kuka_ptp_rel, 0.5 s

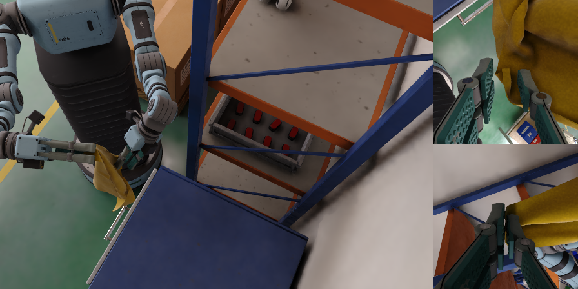R joints 89 3 43 75 -77 64, 619 -29 1504, 39 92 -3, -33 10 -94, 2. L joints 87 -5 38 35 -109 36, 575 40 1289, 13 -56 -82, 21 -79 58, 26. Torso joints 484. Camera 1025 68 2367, -36 21 -91, 33 94 8

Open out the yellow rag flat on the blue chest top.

R: PTP_REL {A1 -0.02, A2 -0.01, A3 0.08, A4 -0.02, A5 -0.01, A6 0.05}
R: GRIP(0.0)
L: PTP_REL {A1 -1.30, A2 -0.69, A3 0.11, A4 -0.62, A5 1.25, A6 -0.31}
